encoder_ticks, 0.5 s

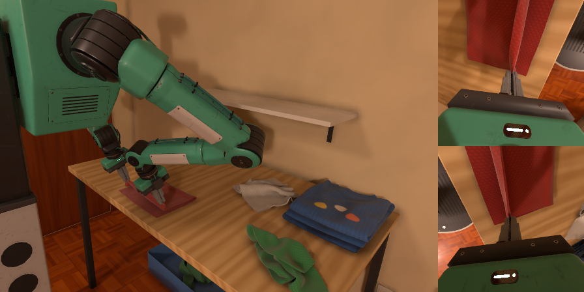R joints 52 24 -115 120 19 -86 23, 327 -53 55, 36 -1 -93, 93 0 36, 3. L joints 46 49 -109 128 11 -76 9, 325 191 56, 35 1 -94, -94 1 -35, 3. Torso joints 777. Base. Camera -223 -848 584, 69 65 -32, 69 -72 4
2642,2317,740,3409,2264,1067,2310,3,2570,2601,805,3501,2173,1186,2155,3,777,0,0,2048

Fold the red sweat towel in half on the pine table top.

2612,2305,707,3390,2210,1066,2345,2,2533,2590,785,3477,2103,1191,2173,1,778,0,0,2048
